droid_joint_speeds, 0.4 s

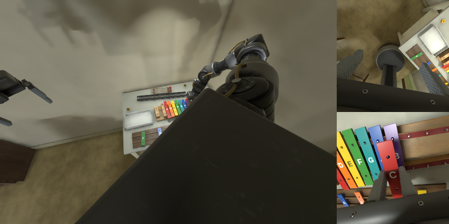R joints 54 80 -104 91 -32 2 -47, 326 -574 98, 12 16 -98, -56 -80 -20, 24. L joints 117 6 -109 71 -84 30 152, 590 102 503, 0 0 -100, 0 -100 0, 110. Torso joints 917. Base. Head -49 57. Camera 96 -53 819, 36 -41 -84, -75 -66 0

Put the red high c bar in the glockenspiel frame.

[-0.09, -0.02, -0.01, -0.34, 0.12, 0.31, -0.17, 1.00, 0.00, 0.00, 0.00, 0.00, 0.00, 0.00, 0.00, 0.00, 0.000, 0.000, 0.000, 0.000, 0.00, 0.00]
